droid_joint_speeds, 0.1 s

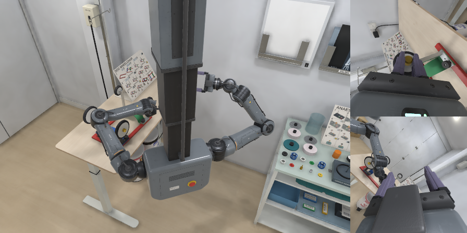R joints 90 81 -21 127 -41 28 68, 330 -193 1421, 50 87 2, 38 -24 89, 82. L joints 115 22 -102 108 -57 -39 -131, 618 -8 1079, 87 -24 -43, -33 38 -87, 22. Torso joints 291. Base. Camera -821 249 2228, 72 -21 -66, -29 -96 -1

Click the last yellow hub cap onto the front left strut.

[0.00, 0.00, 0.00, 0.00, 0.00, 0.00, 0.00, 0.13, 0.00, 0.00, 0.00, 0.00, 0.00, 0.00, 0.00, 1.00, 0.000, 0.000, 0.000, 0.00]
